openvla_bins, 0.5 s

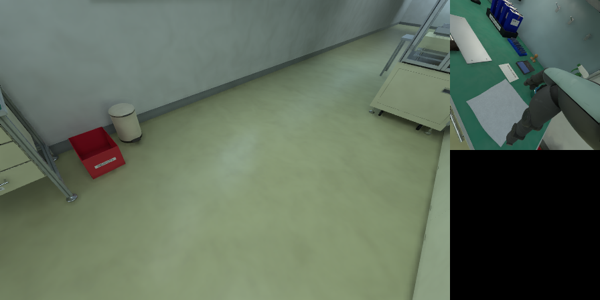R -1356 -322 778, -5 73 68, -95 -25 20, 96, tips 15 -12 123, 26 105 124, 5 106 125, -16 106 122, -40 102 103. Base. Camera 1430, 6 -74 -68

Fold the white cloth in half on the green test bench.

128 128 128 128 128 128 255 128 128 128 128 128 128 128 128 128 128 128 128 128 128 128 120 62 155
